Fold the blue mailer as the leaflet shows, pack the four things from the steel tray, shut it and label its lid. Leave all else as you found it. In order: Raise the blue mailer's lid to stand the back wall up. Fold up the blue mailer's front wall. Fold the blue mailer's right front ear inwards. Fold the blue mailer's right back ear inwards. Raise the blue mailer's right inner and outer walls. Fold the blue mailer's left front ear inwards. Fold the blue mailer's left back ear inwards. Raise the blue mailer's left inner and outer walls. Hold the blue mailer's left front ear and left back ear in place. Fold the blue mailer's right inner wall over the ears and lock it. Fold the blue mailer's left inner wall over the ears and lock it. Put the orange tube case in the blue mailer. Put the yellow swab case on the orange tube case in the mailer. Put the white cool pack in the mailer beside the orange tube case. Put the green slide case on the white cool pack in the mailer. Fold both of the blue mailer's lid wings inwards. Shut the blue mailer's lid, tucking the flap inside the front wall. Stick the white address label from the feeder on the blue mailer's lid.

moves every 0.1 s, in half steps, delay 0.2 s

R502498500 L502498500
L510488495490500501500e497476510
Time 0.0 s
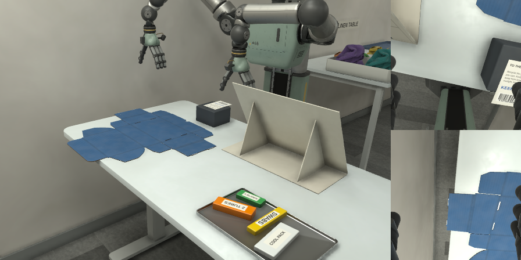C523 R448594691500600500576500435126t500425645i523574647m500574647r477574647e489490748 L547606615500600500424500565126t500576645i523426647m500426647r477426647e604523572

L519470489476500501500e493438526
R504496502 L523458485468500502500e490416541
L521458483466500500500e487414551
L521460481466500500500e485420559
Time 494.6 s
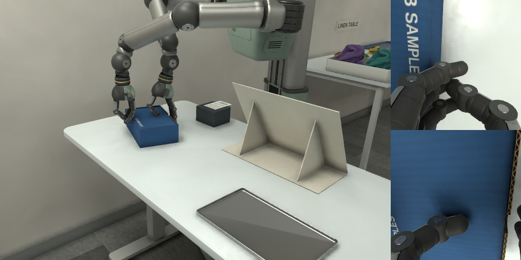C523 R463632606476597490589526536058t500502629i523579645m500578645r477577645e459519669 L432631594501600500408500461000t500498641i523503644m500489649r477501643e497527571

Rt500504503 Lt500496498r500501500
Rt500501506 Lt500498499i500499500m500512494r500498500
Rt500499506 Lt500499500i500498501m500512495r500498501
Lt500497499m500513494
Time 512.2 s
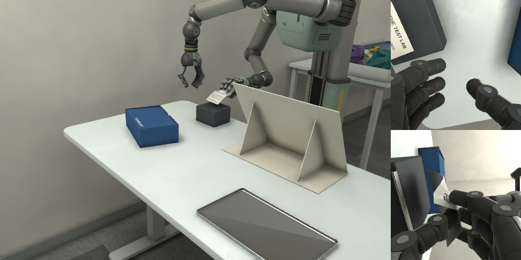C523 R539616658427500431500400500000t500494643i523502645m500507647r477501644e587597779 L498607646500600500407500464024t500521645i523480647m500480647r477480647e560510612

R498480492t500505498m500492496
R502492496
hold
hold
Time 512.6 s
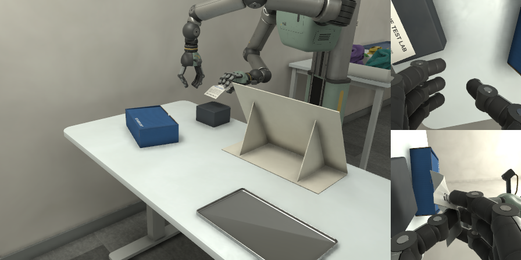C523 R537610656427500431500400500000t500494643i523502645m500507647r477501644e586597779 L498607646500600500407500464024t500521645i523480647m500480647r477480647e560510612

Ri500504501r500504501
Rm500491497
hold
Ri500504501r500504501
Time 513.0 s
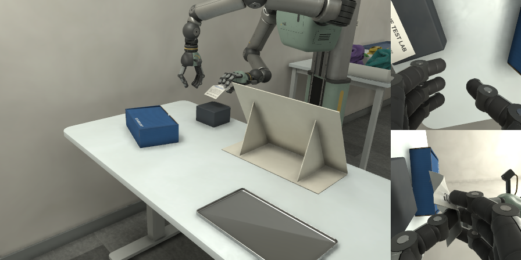C523 R538610656427500431500400500000t500494643i523503645m500508647r477502645e586597779 L498607646500600500407500464024t500521645i523480647m500480647r477480647e560510612

Ri500504500r500504500
hold
hold
hold
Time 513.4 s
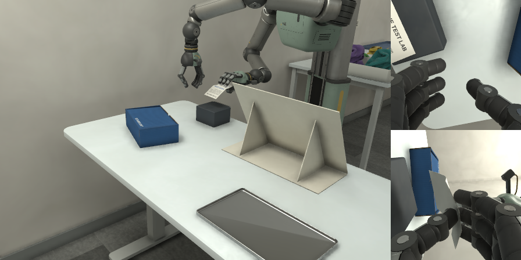C523 R538610656427500431500400500000t500494644i523508646m500507647r477507646e586597779 L498607646500600500407500464024t500521645i523480647m500480647r477480647e560510612

hold
B502501500
B510503500
B521507500
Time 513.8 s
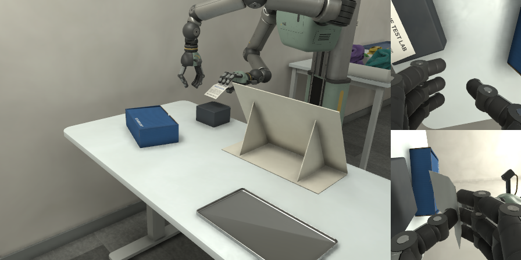C523 R538610656427500431500400500000t500494644i523510646m500507647r477509645e586597779 L498607646500600500407500464024t500521645i523480647m500480647r477480647e560510612

B531511499
B540514499
B546516500
B551518500
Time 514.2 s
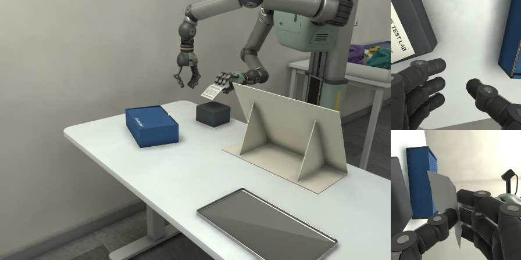C523 R531610652427499431500400500000t500494644i523510646m500507647r477509645e579597773 L492607642500600499407500464024t500521645i523480647m500480647r477480647e553510607

B552518499
B552518499
B550517499
B545516499
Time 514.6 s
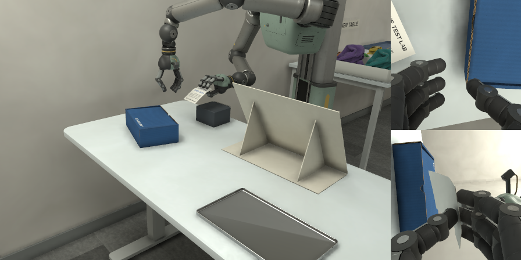C523 R512610637427500431500400500000t500494644i523510646m500507647r477509645e560597759 L473608627500600500406500465024t500521645i523480647m500480647r477480647e534510593

B540514500
B531511500
B522507500
B511504500
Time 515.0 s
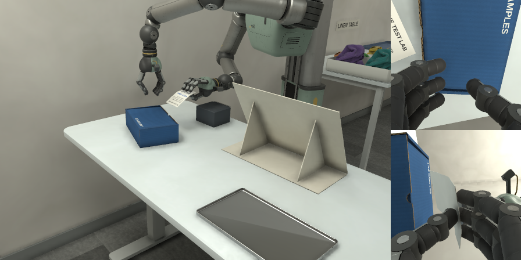C523 R494610625427500431500400500000t500494644i523510646m500507647r477509645e544597747 L455608615500600500406500465024t500521645i523480647m500480647r477480647e517510580

hold
hold
hold
hold
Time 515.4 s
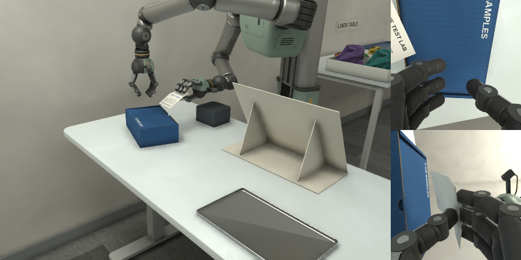C523 R489610621427500431500400500000t500494644i523510646m500507647r477509645e539597743 L450607611500600500406500465024t500521645i523480647m500480647r477480647e512510576

R496500496
hold
hold
hold
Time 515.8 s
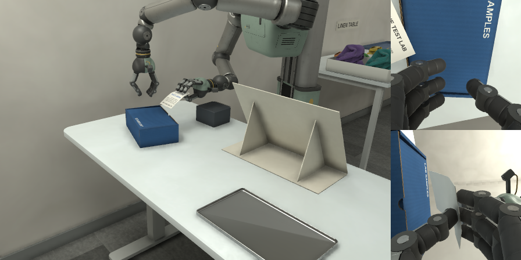C523 R490610621427500431500400500000t500494644i523510646m500507647r477509645e539597743 L451607611500600500406500465024t500521645i523480647m500480647r477480647e512510577

hold
R500498498 L502498498
R490500493502506498500 L494500492
R477500487502514496500 L483502485
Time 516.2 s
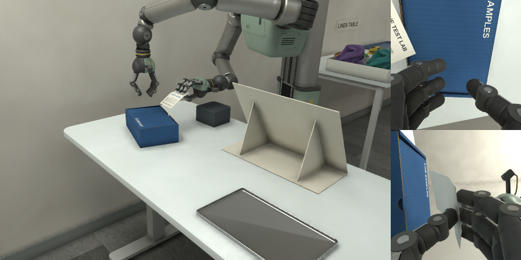C523 R490610621427500431500400500000t500494644i523510646m500507647r477509645e539597743 L451607611500600500406500465024t500521645i523480647m500480647r477480647e512510577

R473498486504516494500 L481502483500498500500
R471498488504516494500 L483502483
R469500488504516494500 L485504485500498500500
R467502488504518494500 L485504485
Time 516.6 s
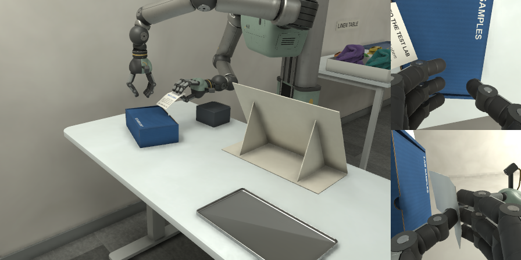C523 R486610620423502436498400499000t500494644i523510646m500507647r477509645e540600738 L448608609500600500406500465024t500521645i523480647m500480647r477480647e512511579

R469500486504516494500 L485504483500498502500
R469500486502516494500 L483504485
R467500486504516494500 L487508487500498500500
R467498488504516494500e493512450 L491512490
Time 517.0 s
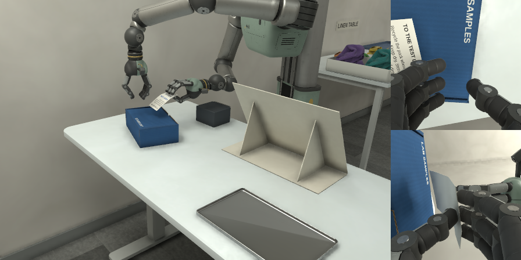C523 R478611617415508448492400497000t500494644i523510646m500507647r477509645e541604728 L443609606500600500407500463024t500521645i523480647m500480647r477480647e511514581

R465502488502512494500 L493516488
R461508488502510494500 L495518490
R459510488502510494500 L495520490
R463510486502508494500 L496518492
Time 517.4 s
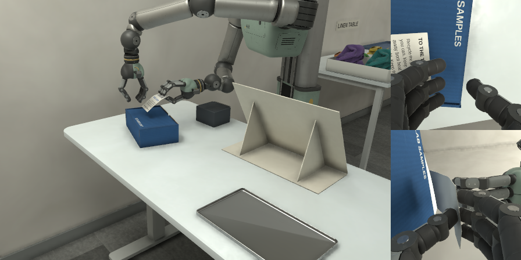C523 R470611614411513457487401496000t500494644i523510646m500507647r477509645e540607718 L440612603501600500407500462024t500521645i523480647m500480647r477480647e510518585

R477504491502504496500 L498510496
hold
hold
hold
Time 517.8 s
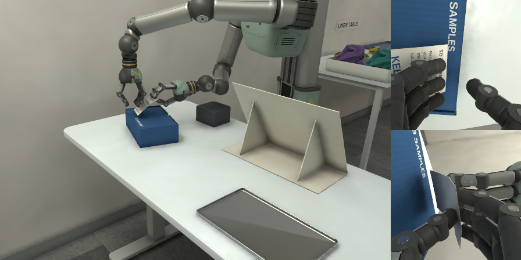C523 R462613612409517463483401496000t500494644i523510646m500507647r477509645e539608711 L439616602500600500407500462024t500521645i523480647m500480647r477480647e510521587

hold
R502500500
L506498498
R502500500
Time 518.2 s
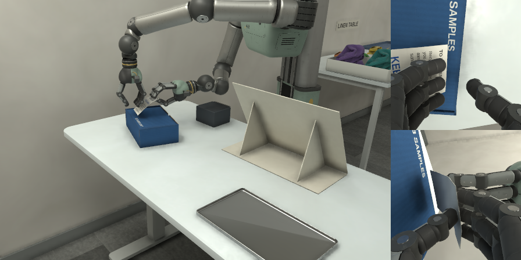C523 R462613612409517463483402496000t500494644i523510646m500507647r477509645e539608711 L439616602500600500407500462024t500521645i523480647m500480647r477480647e510521587

R502500500
hold
hold
R504504500 L504502500
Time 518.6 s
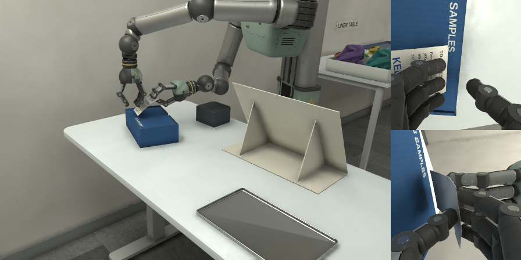C523 R462614612409517463483402496000t500494644i523510646m500507647r477509645e539608712 L439616601500600500407500462024t500521645i523480647m500480647r477480647e510521587

R504508500 L504508500
R504508498500502500500 L506510500
R504508498 L506508500
R506508498 L504508498
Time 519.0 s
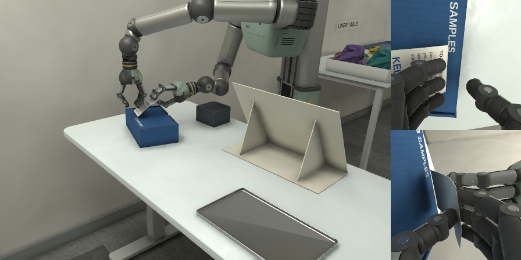C523 R462615612409517463483402496000t500494644i523510646m500507647r477509645e539608712 L439617602500600500407500462024t500521645i523480647m500480647r477480647e510522587

R506508498 L504508500
R504508500 L504506502
R504508500500500498500 L504506500
R506506500502500498500 L504508500502500502500
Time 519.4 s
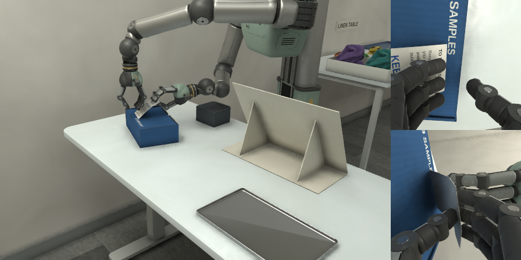C523 R462617612409517463483402496000t500494644i523510646m500507647r477509645e540608711 L439619602500600500407500462024t500521645i523480647m500480647r477480647e510523587

R506506500502500496500 L504508500
R506506500502500496500 L506508498
R506504502502500498500 L504508500
R506504502502500496500 L504508502
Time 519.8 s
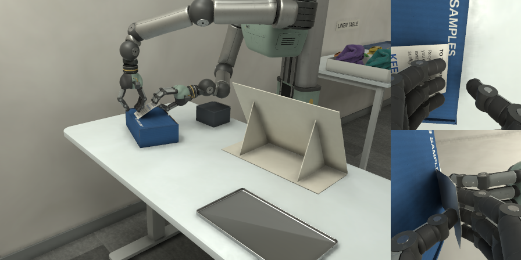C523 R463619612409520464480402495000t500494644i523510646m500507647r477509645e541608711 L439621602500600501407500462024t500521645i523480647m500480647r477480647e510524586

R504504502 L504506502
L504504500
hold
hold
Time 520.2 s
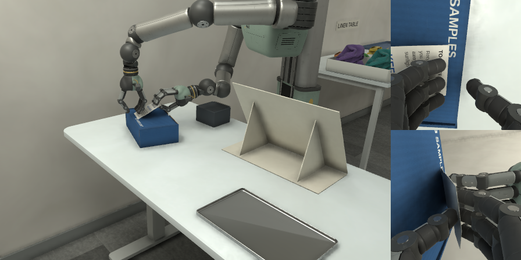C523 R464620612410522464478403494000t500494644i523510646m500507647r477509645e541608711 L439623602500600501407500462024t500521645i523480647m500480647r477480647e510526587

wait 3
R502496500
Re492498498
hold
hold
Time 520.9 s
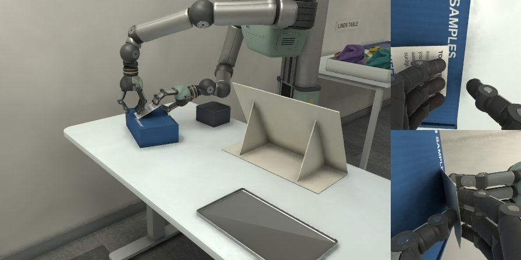C523 R464620612410522464478403494000t500494644i523510646m500507647r477509645e541608711 L439624602500600501407500462024t500521645i523480647m500480647r477480647e510526587

R504498500
hold
L506504500
R502498502 L508510500
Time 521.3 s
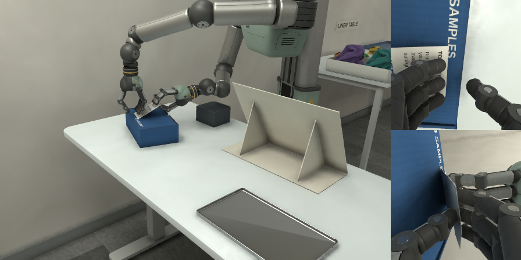C523 R464620612409522464478403494000t500494644i523510646m500507647r477509645e540608711 L439624602500600501407500462024t500521645i523480647m500480647r477480647e510526587

R502498504 L508512500
L506510498
L506506498
hold
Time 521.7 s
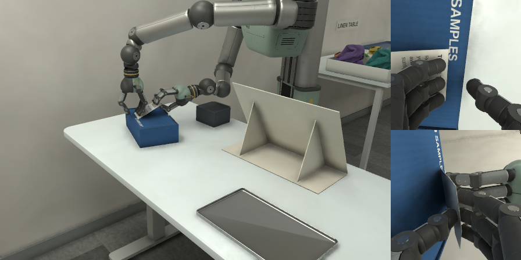C523 R464620613409522464478403494000t500494644i523510646m500507647r477509645e541608712 L440626602500600501407500462024t500521645i523480647m500480647r477480647e510527586

L504498500
hold
hold
L504500500
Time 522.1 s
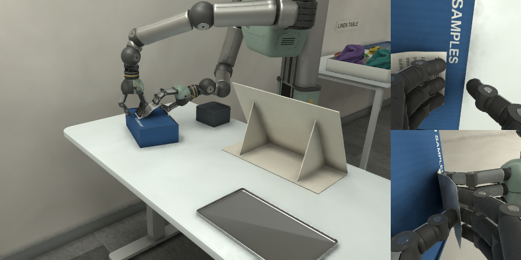C523 R464620613409522464478403494000t500494644i523510646m500507647r477509645e541608712 L440627602500600501407500462023t500521645i523480647m500480647r477480647e510528586

L504504500
L504506500
L504506500
hold
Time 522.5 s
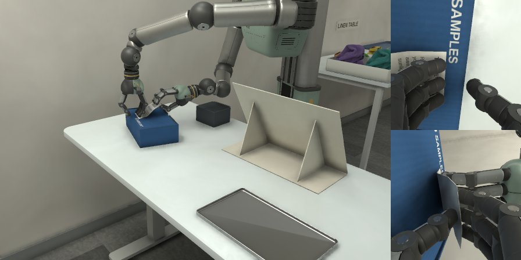C523 R464620613409522464478403494000t500494644i523510646m500507647r477509645e541608712 L440627602500600501407500462023t500521645i523480647m500480647r477480647e510528587

hold
Lr500499500
Lm500499500
hold
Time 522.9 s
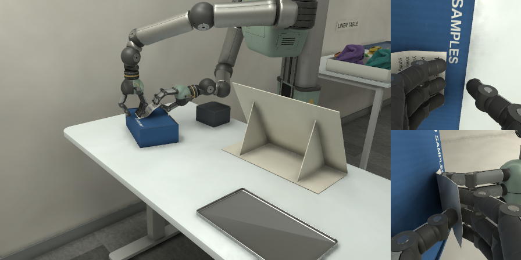C523 R464620613410522464478403494000t500494644i523510646m500507647r477509645e540608712 L440627602500600500407500462023t500521645i523481646m500481646r477481646e510528587

Li500498501
Lm500498501
Lr500499501
Rt500504499i500501501m500493498r500502501
R502496500t500501499i500501500m500498499r500501500
R500496500t500499500m500501500
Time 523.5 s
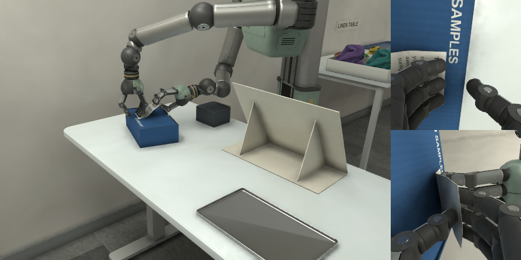C523 R464620613410522464478403494000t500494644i523510646m500507647r477509645e540608712 L440627602500600500407500462023t500521645i523480646m500480646r477480646e510528587

R500496498
R500496498t500499500i500501500m500501500r500501500
R502494500i500502500m500501500
Rt500497499i500504500m500503499r500504500 Li500498501
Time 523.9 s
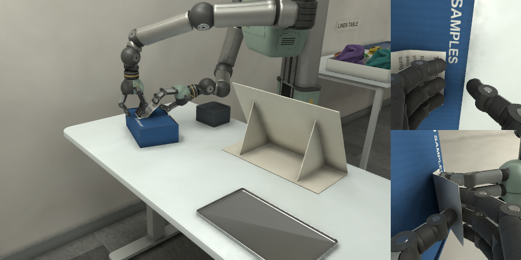C523 R464620612410522464478403494000t500492644i523510646m500508648r477509645e540608711 L440627602500600501407500462024t500521645i523480646m500480647r477480647e510528587

R506498504t500492499i500507500m500508499r500507500
R512498507t500490500i500505501r500506501
R521496509t500491500
R527496511t500494500i500500501m500502500r500501501
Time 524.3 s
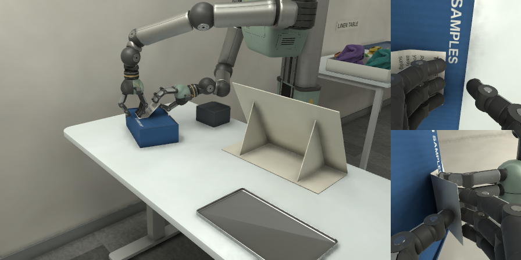C523 R464619613410522464478403494005t500488644i523514646m500511647r477513645e540608712 L440627602500600501407500462024t500521645i523480646m500480647r477480647e510528587

R535498512i500499500
R539502514 Lm500500501
R541504516e517502513 Lm500501500
R541504518t500501500 Li500500501
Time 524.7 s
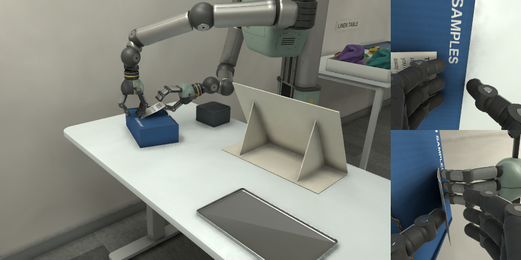C523 R469619615410522464478403494020t500479645i523516647m500516647r477516647e544609714 L440627602500600500407500462024t500521645i523479647m500479647r477480647e510529587

R529504510t500502500
Rt500503500 Lr500500499
hold
Rt500503500 Li500499500
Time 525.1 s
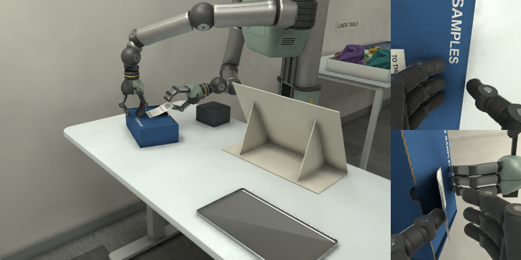C523 R477620618410522464478403494019t500479645i523516647m500516647r477516647e548609717 L440627602500600500407500462024t500521645i523480647m500480647r477480647e510529587

hold
Lr500500501
Rt500501501
Rt500499500i500495500m500493500r500495500
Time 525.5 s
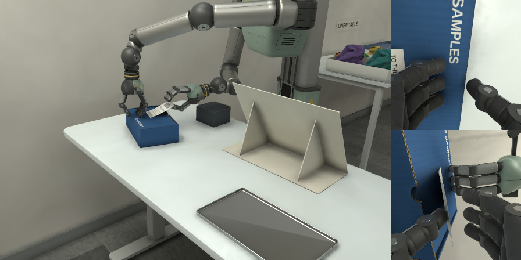C523 R477620618409522464478403494016t500482644i523516647m500516647r477516647e548609717 L440627602500600500407500462024t500521645i523480647m500480647r477480646e510529587

Rt500512499m500492499
Rt500512500m500491499
Rt500510501 Li500500501
hold
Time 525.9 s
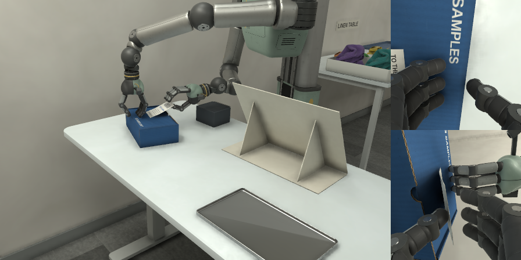C523 R477620618409522464478403494011t500484645i523513647m500512647r477513647e548609717 L440627602500600501407500462024t500521645i523480647m500480647r477480647e510529587

Rm500498499 Li500500501r500500499
Rm500496498 Li500499500
Rm500493497 Li500500499
Rm500492497 Li500500499
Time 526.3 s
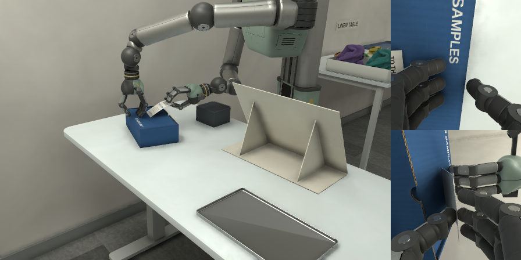C523 R477620618409522464478403494000t500492646i523511647m500508646r477511647e548609717 L440627602500600501407500462024t500521645i523480647m500480647r477480647e510529587

Rm500491496 Li500501500r500500501
Rm500490496
hold
hold
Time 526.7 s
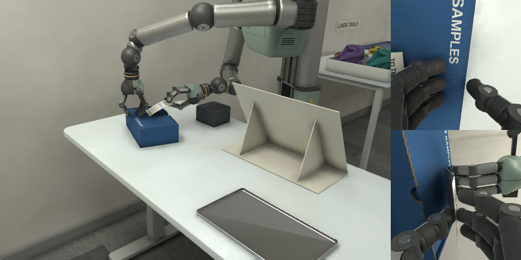C523 R477620618409522464478403494000t500492646i523511647m500507646r477511647e548609717 L440627602500600501407500462023t500521645i523480646m500480646r477480646e510529587

R500488500 L504488498
R496480498 L504472496
R492478494 L504462498
R490482493 L504462500
